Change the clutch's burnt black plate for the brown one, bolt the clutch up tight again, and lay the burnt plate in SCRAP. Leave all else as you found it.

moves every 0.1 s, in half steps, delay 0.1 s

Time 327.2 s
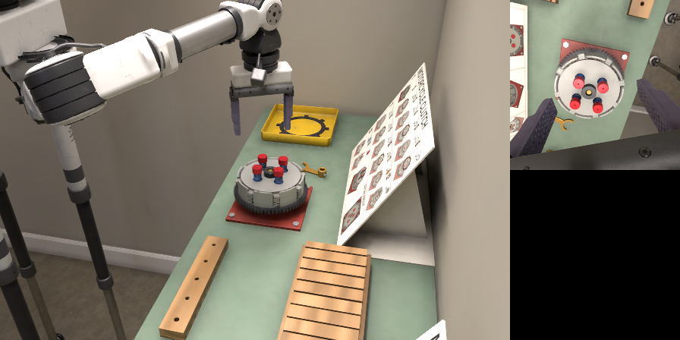C531 R500611476500600500402500483090e432562419

hold
hold
hold
hold
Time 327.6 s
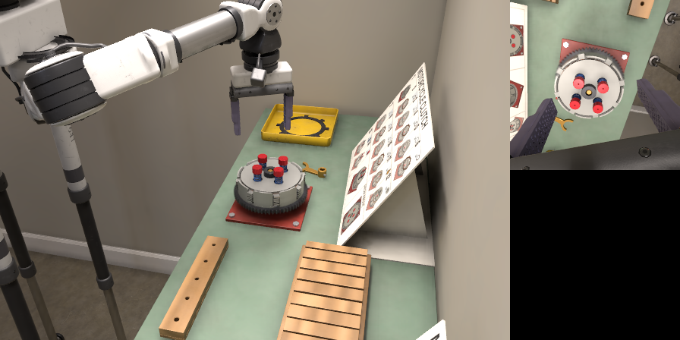C531 R500611476500600499402500483090e432562419

done
